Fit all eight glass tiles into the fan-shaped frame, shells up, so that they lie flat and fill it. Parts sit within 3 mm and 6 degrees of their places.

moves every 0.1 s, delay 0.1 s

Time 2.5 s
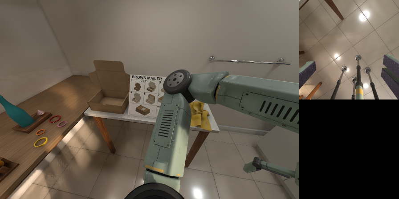C538 R576583259501599517568512427120e525546321

hold
R500497500
R500490500e500491500
R500482500e500482500
R500477500e500477500
R500474500e500475499
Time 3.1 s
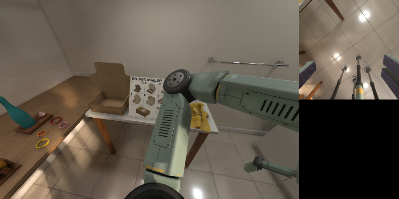C538 R576582260501599517568512427120e525546321

R500475500e500476499
R500479500e500479500
R500487500e501483501
hold
hold
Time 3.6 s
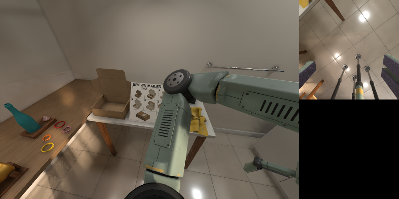C538 R576584259501599517568512427120e525547321

hold
hold
hold
R500499500495501502460e492500502
R499499499488502505460e486502505
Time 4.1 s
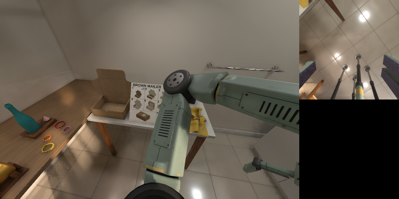C538 R576583259500599514567510426119e524546321

R499499499482502507460
R499499499478502509460e490520511
R499500498474503510460e488523511
R498499498472504511460e488522510
R498498498471504512460e492523509
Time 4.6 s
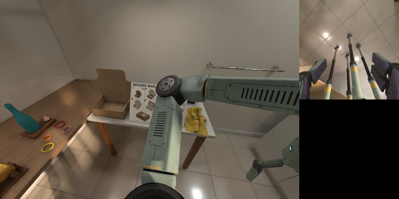C538 R575583258483595473563489423079e518556326

R498497498471504512460
R498498498472504512460
R498498498472504512461
R499497499473505512500
R498497499472505513500
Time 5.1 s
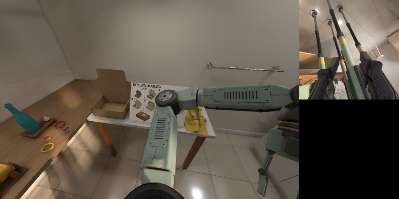C538 R574581258461562432562463431033e520576330

R498497499472505514500
R498496499473506513500
R498495500473507513500
R497494501473508514500
R497494502474508514500
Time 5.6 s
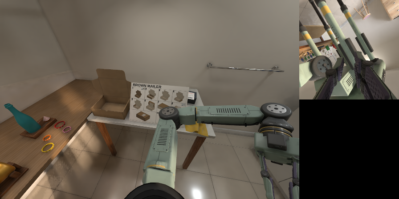C538 R573579258443510419566448447022e524599328

R497493503474509513500e508548485
R496492506474511513500e509548482
R495492510475513511500e507538483
R494491515476514509500
R493489521477516507500
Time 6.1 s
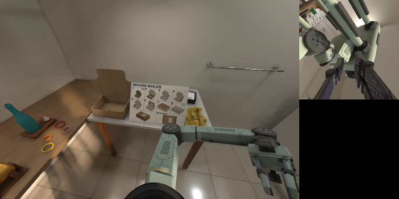C538 R570574262430461440569440459022e528621319

R493489528479517504500e511522484
R495491534481518501500e516534473
R497494540482518498500e523552452
R499498544484517496500e527555440
R501503546485516495500e528541440
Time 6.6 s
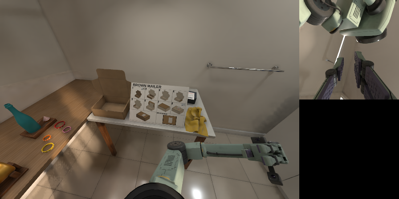C538 R568570281417447480556426462022e537641300

R504506547486516494500e528526447
R507510548487515493500e530515451
R510513548487514492500e530506457
R512515546487513490500e532498461
R513516544488513489500e532492467
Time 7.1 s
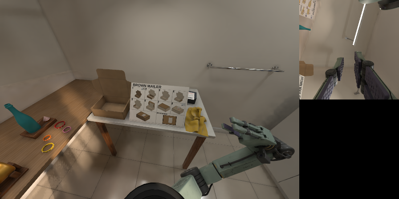C538 R572576307409460513535411470022e553648276

R514517542488512487500e531486472
R515518541487512485500e531480476
R516518537487511484500e529477480
R516519536487511483500e528475483
R516519533487510482500e527472484
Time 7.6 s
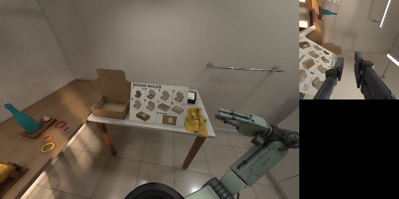C538 R580586328408490537505401487022e569637265

R517519531486510481500e526469484
R517519529486510480500e525467485
R517518528486509479500e523464486
R517518526485508479500e522461488
R517517525485508479500e519460490
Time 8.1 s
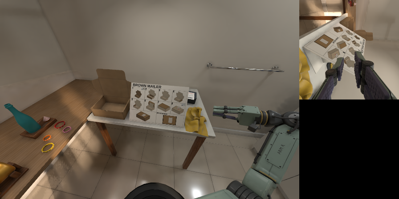C538 R589597343418533547470406514022e582619258

R517517523484509478500e515463497
R516516521484508478500e510466503
R516516521483507477500e509461506
R516515520483507477500e508459509
R516514518483507478500
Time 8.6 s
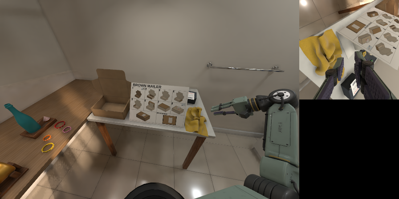C538 R598607354446575540441433545022e587599260

R515513517482507478500
R515513517481506478500e497462524
R514512516481506478500e494460525
R514511513483505479500e492466527
R512509512484505480500e489474530
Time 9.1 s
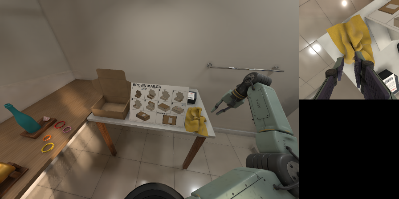C538 R606614362483598514430478568022e585581273

R509506509487504484500
R506503507491502489500
R503501503496501494500
hold
hold
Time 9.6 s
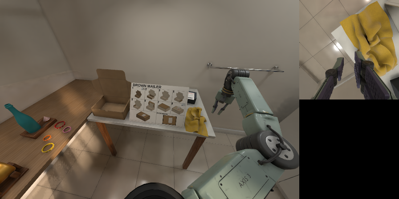C538 R609617365500600500431500572022e582576281

R500500501500500500500
hold
hold
hold
R499500500e500489497
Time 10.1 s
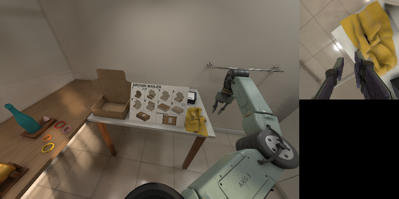C538 R609617365500600500431500572022e581576282

Re500480496
Re498473495
Re497473497
Re495474498
Re493473500
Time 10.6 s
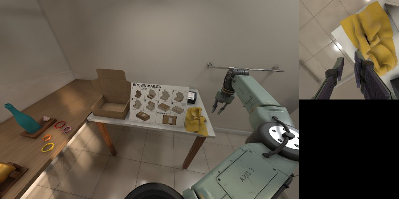C538 R609616365500600500431500572022e580563280

Re492474502
Re491476503
Re489476504
Re488477506
Re487479507
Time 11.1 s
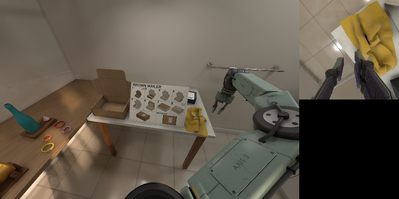C538 R609616365500600500431500572022e575550281

Re486480508
R500500499e486482509
Re485483510
Re487487509
hold
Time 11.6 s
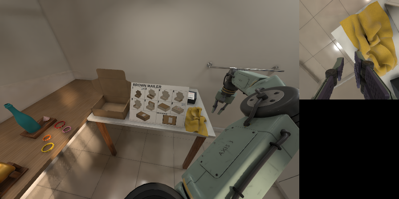C538 R609616365500600500431500572022e567541286

R501500500
hold
hold
hold
B503500500
B510501500
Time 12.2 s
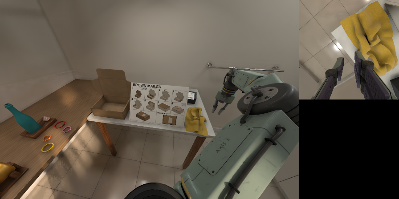C538 R609616365500600500431500572022e567540286

B520503500
B530504500
B540506500
B548506499
B555507499
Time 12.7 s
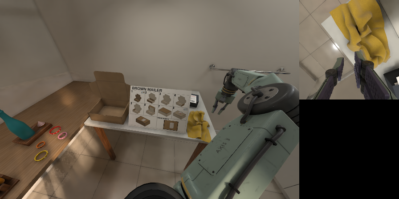C538 R609616365500600500431500572022e567540287

B560508500
B563509500
B567509499
B568509499
R500500500 B569509500
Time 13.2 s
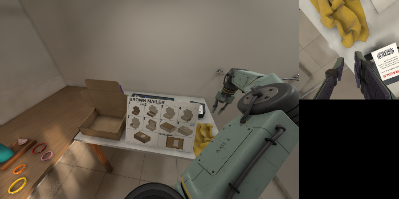C538 R609616365500600500431500572022e567540286

B567509500
B562508499
B556507499
B550507500
B544506500
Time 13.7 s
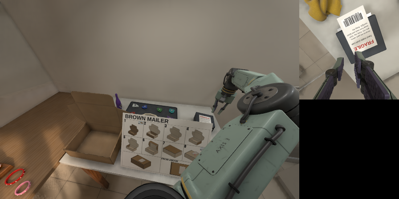C538 R609616365500600500431500572022e567540286

B535505500
B525503500
B515502500
hold
hold
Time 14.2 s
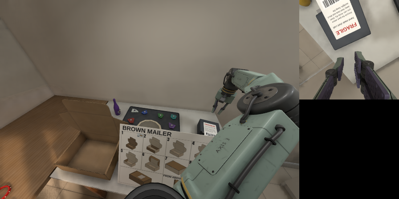C538 R609616365500600500431500572022e567540286

hold
hold
hold
hold
hold
R489501504500499500500
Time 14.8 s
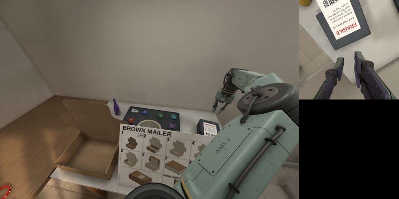C538 R609616365500600500431500572022e567540286

R478501508500498500500e500498498
R466501512499497500500e503502496
R460502513499497500500e505504496
R454503515500496500500e504505498
R449502516500496500500e504508501
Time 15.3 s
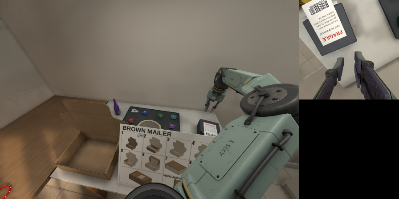C538 R593617370500600500427501569022e568541285

R448502515500496500500e504511504
R448502515500496500500e505516507
R448502515500496501500e504519510
R448502514500496501500e502521513
R448502513500495500500e500523515
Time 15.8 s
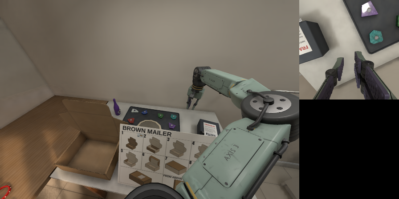C538 R565618379501600500422501563022e570549290

R448502514500495500500e493516519
R449503514500496501500
R446503513500496501500
R447503512500496500500
R446502513500495500500
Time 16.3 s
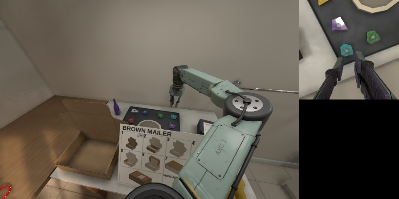C538 R537619386500600500418501557022e562554301

R448503513500496500500
R448503512500496500500
R447503512501495500500
R447503512501495501500
R448504512500496501500
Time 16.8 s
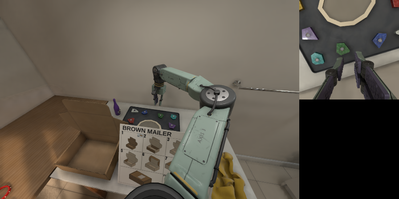C538 R508621392501600500413501549022e548556314

R448504512500496500500e465503522
R447504513501496500500
R449504512501496500500
R451506512500496500500
R455505511500496500500
